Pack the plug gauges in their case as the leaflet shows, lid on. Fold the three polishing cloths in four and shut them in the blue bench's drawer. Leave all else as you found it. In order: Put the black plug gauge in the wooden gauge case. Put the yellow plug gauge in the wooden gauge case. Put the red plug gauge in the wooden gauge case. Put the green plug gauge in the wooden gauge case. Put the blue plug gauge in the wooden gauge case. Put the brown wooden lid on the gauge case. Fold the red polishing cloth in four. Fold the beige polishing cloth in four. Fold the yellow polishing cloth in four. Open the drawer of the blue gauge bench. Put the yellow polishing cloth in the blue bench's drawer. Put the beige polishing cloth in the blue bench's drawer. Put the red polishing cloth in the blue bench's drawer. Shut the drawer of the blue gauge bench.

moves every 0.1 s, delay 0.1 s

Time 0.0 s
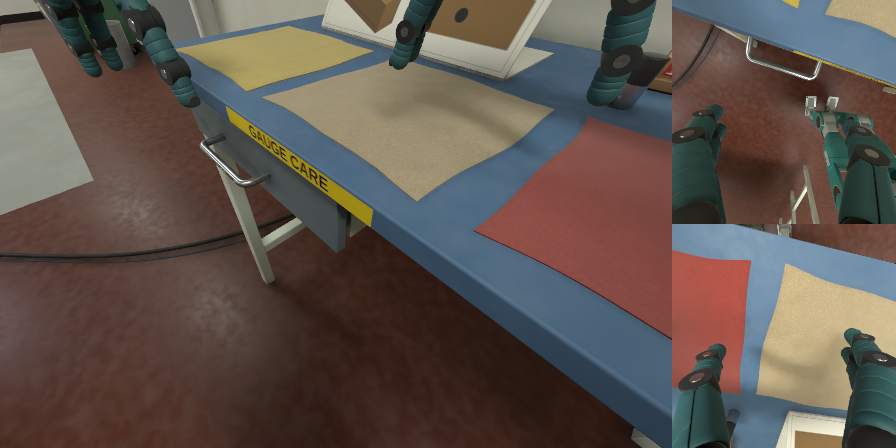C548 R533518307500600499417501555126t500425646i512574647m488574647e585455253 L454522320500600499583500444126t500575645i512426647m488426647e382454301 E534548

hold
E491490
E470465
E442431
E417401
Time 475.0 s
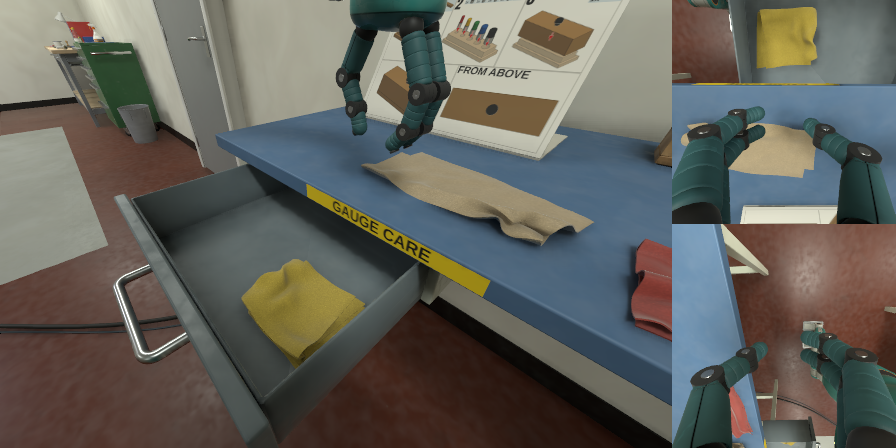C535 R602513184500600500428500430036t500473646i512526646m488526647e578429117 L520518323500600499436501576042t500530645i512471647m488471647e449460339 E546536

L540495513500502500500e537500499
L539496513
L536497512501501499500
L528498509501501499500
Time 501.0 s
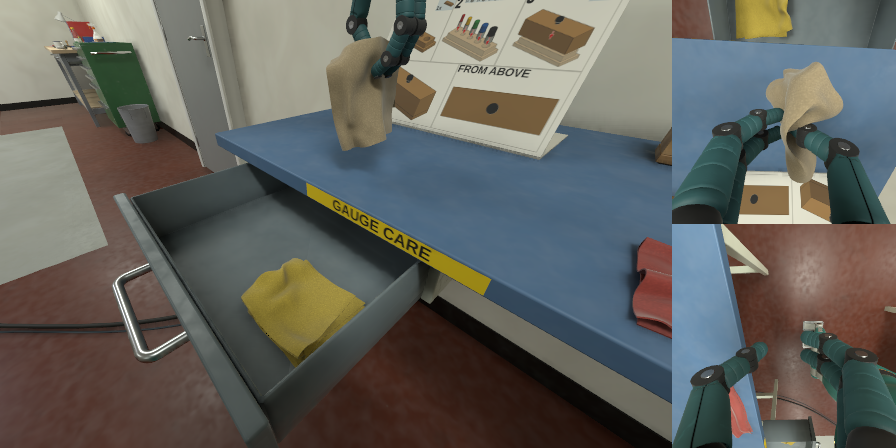C535 R602512184500600500428500430036t500473646i512526646m488526647e578429117 L514506348501600499432501573001t500511645i512492645m488494646e438455338 E546536

L467500515499499501500
L467500515499499501500
L468500514500499500500
L467500514500499500500
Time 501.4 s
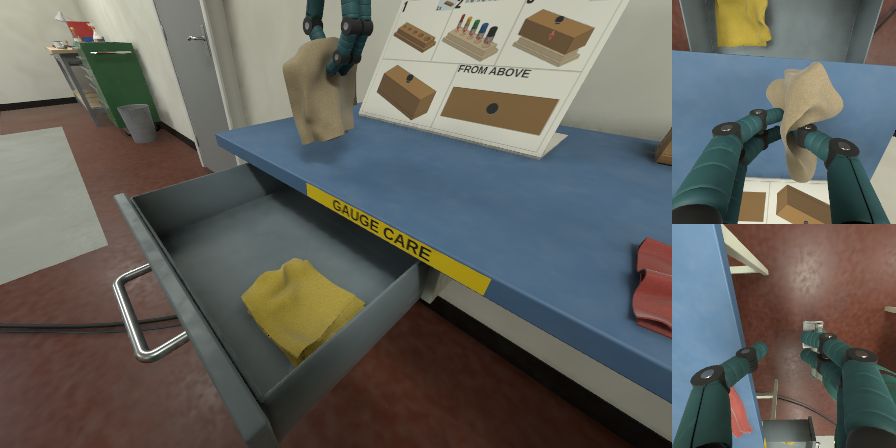C535 R602512184500600500428500430036t500473646i512526646m488526647e578429117 L500506354501600499430501572001t500511645i512492645m488494646e426453335 E546536

L465501514
L464501513
L463501512
L462501511
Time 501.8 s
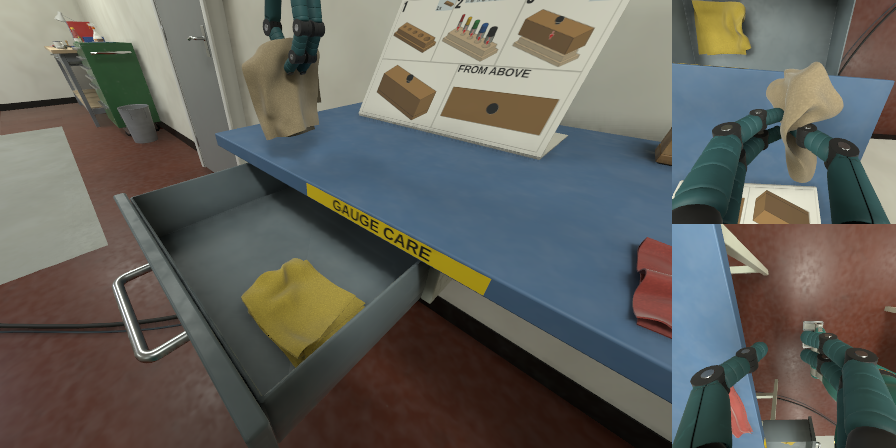C535 R602512184500600500428500430036t500473646i512526646m488526647e578429117 L485506360501600499430501571001t500511645i512492645m488494646e415449330 E546536

L461502510
L461502509
L461503507499500500500
L462504506
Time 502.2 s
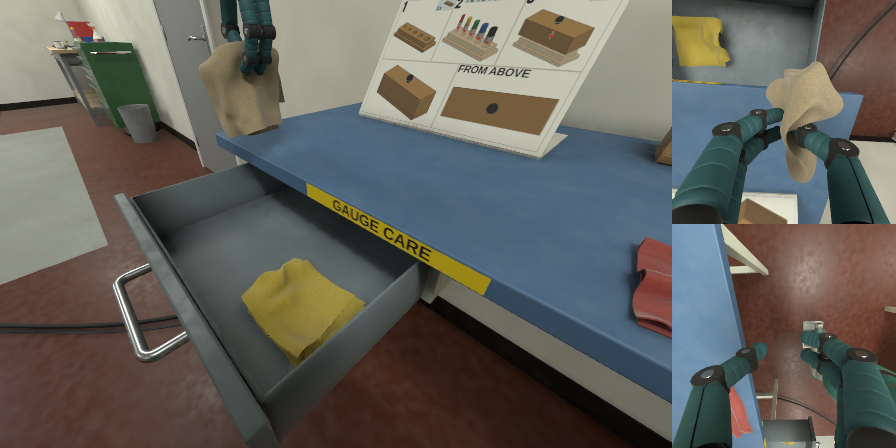C535 R602512184500600500428500430036t500473646i512526646m488526647e578429117 L468507365501600500430501571001t500511645i512492645m488494646e405443322 E546536

L463504506
L465504505
L466504504
L469505502
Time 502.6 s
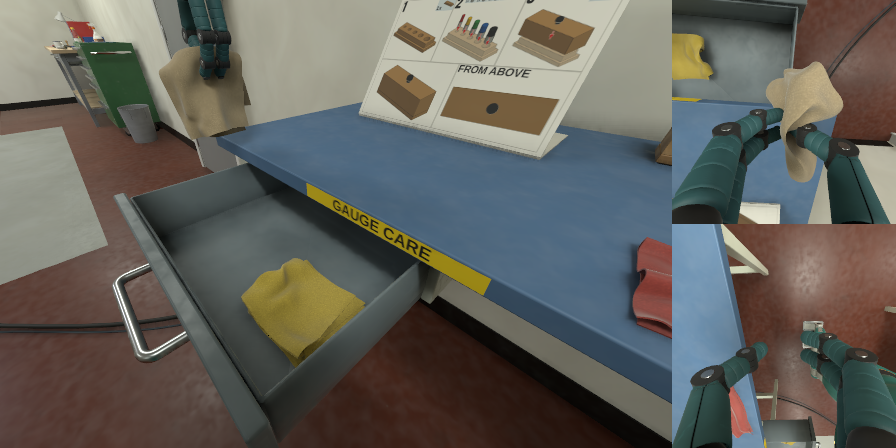C535 R602512184500600500428500430036t500473646i512526646m488526647e578429117 L452509368501600500430501571001t500511645i512492645m488494646e399437315 E546536

L471506501
L472511499500500502500
L473516497502500503500e493496490
L476525495503500503500
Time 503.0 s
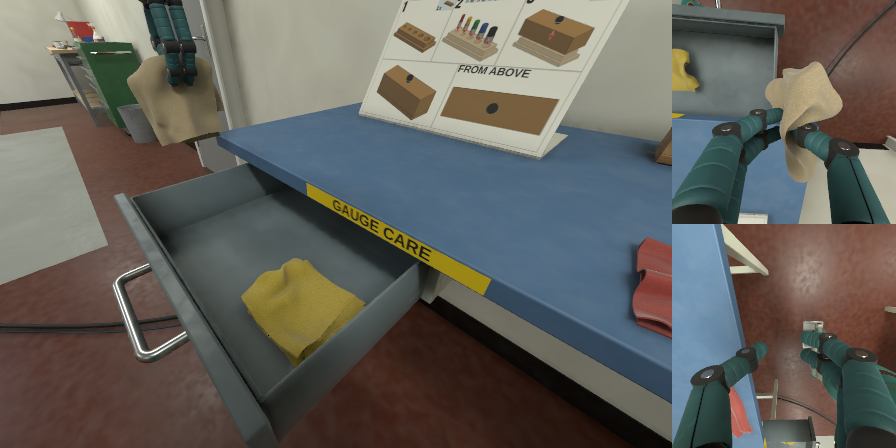C535 R602512184500600500428500430036t500473646i512526646m488526647e578429117 L440513368499600500430499571001t500511645i512492645m488494646e396433310 E546536

L480531494504500503500
L487535495505500505500
L496535496507500506500
L503533496508500507500
